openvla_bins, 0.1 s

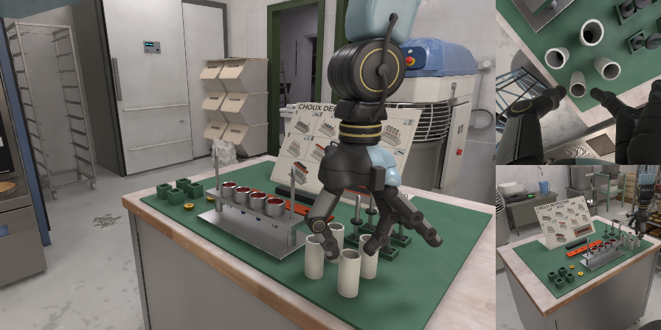R 173 133 514, 3 96 28, 99 -7 13, 43, tips 0 -34 176, 30 125 157, 0 32 178, -30 125 157. Camera 1277, -2 -96 -28

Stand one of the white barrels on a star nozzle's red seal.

128 133 129 128 128 128 61 128 129 128 128 128 128 128 127 128 128 128 128
